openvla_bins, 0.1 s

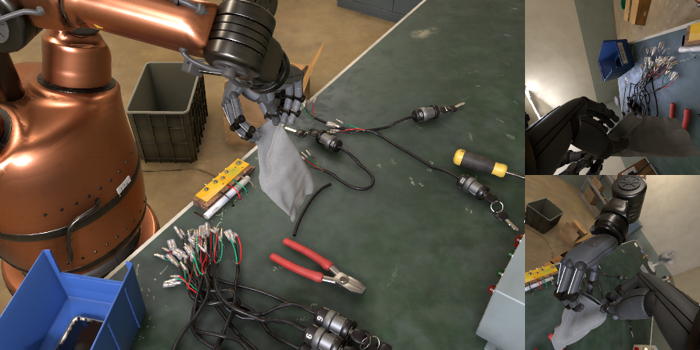R 23 -90 803, 5 71 70, 47 -63 61, 0, tips 12 34 105, 18 43 106, 3 40 107, -11 38 102. L -3 -72 850, 53 84 7, 73 -50 47, 27, tips 13 -20 104, 17 -59 105, 3 -59 105, -11 -60 102. Camera 755, -5 -72 -69

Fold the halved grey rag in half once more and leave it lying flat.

128 128 128 128 128 128 0 128 128 128 128 128 128 128 128 128 128 128 128 128 128 128 128 128 128 85 128 128 128 128 128 128 128 128 128 128 128 128
